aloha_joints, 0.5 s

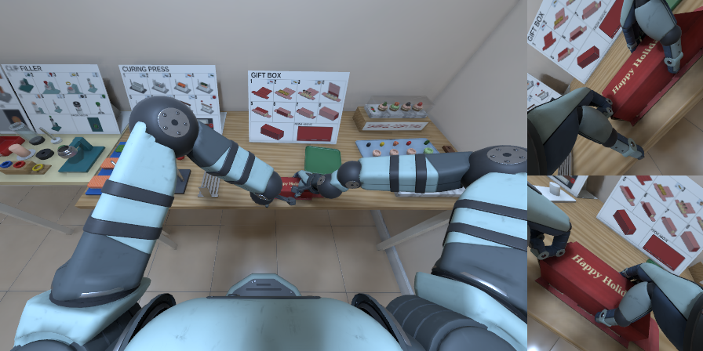R joints 108 42 50 121 32 33 -18, 483 -122 27, 0 31 -95, 100 -3 -1, 59, tips 9 5 104, 17 77 107, 3 76 106, -12 76 103. L joints 118 -9 48 110 53 22 23, 459 -14 26, 0 1 -100, -100 4 0, 42, tips 13 11 103, 18 -35 54, 4 -54 102, -8 -31 50. Torso joints 684. Base. Head 0 54. Camera 126 0 607, 58 0 -81, 0 -100 0
[2.056, -0.157, 0.845, 1.912, 0.927, 0.385, 0.396, 0.53, 0.013, 0.011, 0.103, 0.018, -0.035, 0.054, 0.004, -0.054, 0.102, -0.008, -0.031, 0.050, 1.882, 0.735, 0.874, 2.109, 0.556, 0.573, -0.306, 0.73, 0.009, 0.005, 0.104, 0.017, 0.077, 0.107, 0.003, 0.076, 0.106, -0.012, 0.076, 0.103, 0.684, 0.000, 0.000, 0.000, 0.000, 0.949]

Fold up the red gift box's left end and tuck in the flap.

[2.048, -0.180, 0.854, 1.886, 0.918, 0.374, 0.381, 0.52, 0.013, 0.011, 0.103, 0.019, -0.035, 0.055, 0.006, -0.052, 0.101, -0.009, -0.031, 0.049, 1.875, 0.726, 0.876, 2.109, 0.543, 0.583, -0.311, 0.55, 0.017, 0.050, 0.092, 0.017, 0.064, 0.108, 0.003, 0.059, 0.103, -0.011, 0.071, 0.103, 0.684, 0.000, 0.000, 0.000, 0.000, 0.949]
